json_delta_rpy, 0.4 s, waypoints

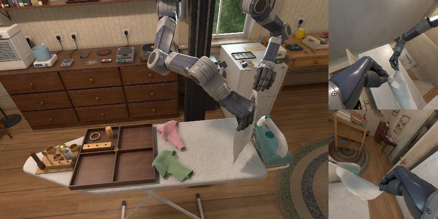R 646 -18 1167, -3 20 -98, 58 80 14, 0, tips 14 44 125, 21 52 126, 4 50 127, -12 47 122, -28 49 109. L 441 128 1163, 74 -52 -43, -39 18 -90, 0, tips 15 -42 125, 23 -49 125, 4 -49 126, -13 -47 122, -28 -49 109. Base. Camera 1123 -302 1649, -77 3 -64, 8 100 -5

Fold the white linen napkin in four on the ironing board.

{"right": {"position": {"x": -6.8, "y": -12.1, "z": -0.2}, "rotation": {"roll": 0.0, "pitch": -0.1, "yaw": -0.1}, "thumb": {"thumb_x": 3.1, "thumb_y": 21.3, "thumb_z": -7.9}, "index": {"index_x": -1.6, "index_y": -13.5, "index_z": -5.5}, "middle": {"middle_x": 0.8, "middle_y": -7.7, "middle_z": -4.0}, "ring": {"ring_x": 0.0, "ring_y": -0.1, "ring_z": 0.0}, "little": {"little_x": 0.1, "little_y": 0.0, "little_z": 0.0}}, "left": {"position": {"x": -9.7, "y": -10.4, "z": -1.0}, "rotation": {"roll": -9.3, "pitch": 8.9, "yaw": 5.7}, "thumb": {"thumb_x": 1.7, "thumb_y": -19.6, "thumb_z": -7.3}, "index": {"index_x": -2.6, "index_y": 10.7, "index_z": -4.3}, "middle": {"middle_x": 0.4, "middle_y": 7.2, "middle_z": -3.2}, "ring": {"ring_x": 0.0, "ring_y": -0.7, "ring_z": 0.0}}, "base": {"forward": 0.2, "left": 0.0, "turn_left": 0.0}}
